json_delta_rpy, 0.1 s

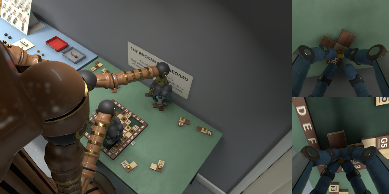R 350 -81 63, 0 0 -100, 57 -82 0, 7, tips 0 -13 178, 14 0 179, 0 14 178, -12 0 179. L 754 -115 56, 7 0 -100, -55 84 -4, 25, tips 0 23 179, 23 0 179, 0 -22 179, -23 0 178. Base. Camera -51 -607 1202, 51 39 -77, 63 -77 3

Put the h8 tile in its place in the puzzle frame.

{"right": {"position": {"x": -0.2, "y": 0.0, "z": -2.8}, "rotation": {"roll": 0.0, "pitch": 0.0, "yaw": -0.5}, "grip": 0.00}, "left": {"position": {"x": 0.2, "y": -0.3, "z": -3.0}, "grip": 0.12, "thumb": {"thumb_x": 0.0, "thumb_y": -2.5, "thumb_z": 0.7}, "index": {"index_x": -3.6, "index_y": -0.5, "index_z": 0.5}, "middle": {"middle_x": 0.0, "middle_y": 3.6, "middle_z": 0.5}, "ring": {"ring_x": 2.0, "ring_y": 0.0, "ring_z": 0.5}}}
